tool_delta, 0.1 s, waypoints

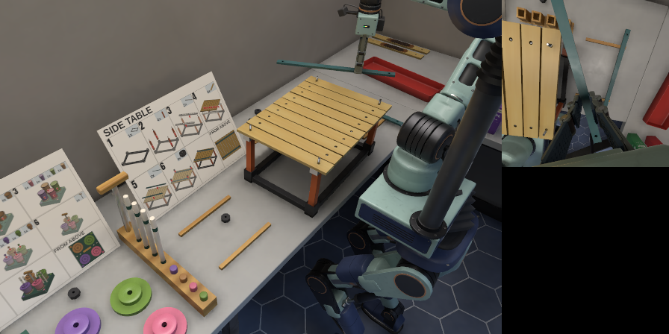R 362 630 1206, 2 100 0, 26 0 97, 19. Base. Camera 880, 0 67 74, 100 0 0

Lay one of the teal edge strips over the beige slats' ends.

R560452491500501453481 B499500500
